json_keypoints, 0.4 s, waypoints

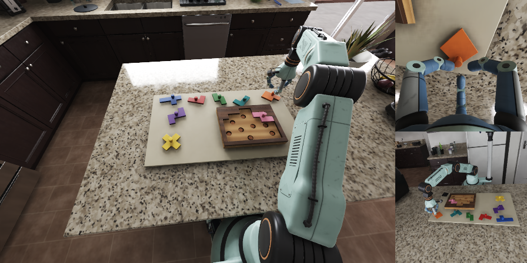R 585 -284 55, 0 0 -100, 92 -38 0, 28, tips 0 -22 133, 19 11 132, -19 11 132. Base. Camera 44 202 555, 54 -6 -84, -11 -99 0
{"arm": {"points": [585.6, -284.6, 174.7, 563.2, -275.3, 54.8, 607.5, -293.7, 54.6], "thumb": [0.0, -22.4, 132.7], "index": [18.9, 11.1, 132.3], "middle": [-18.9, 10.6, 132.3]}, "base": [0.0, 0.0, 0.000]}

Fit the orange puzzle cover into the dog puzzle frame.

{"arm": {"points": [578.3, -281.8, 165.0, 555.9, -272.6, 45.0, 600.4, -291.1, 44.9], "thumb": [0.0, -22.4, 132.4], "index": [19.2, 11.6, 132.3], "middle": [-19.3, 11.0, 132.0]}}
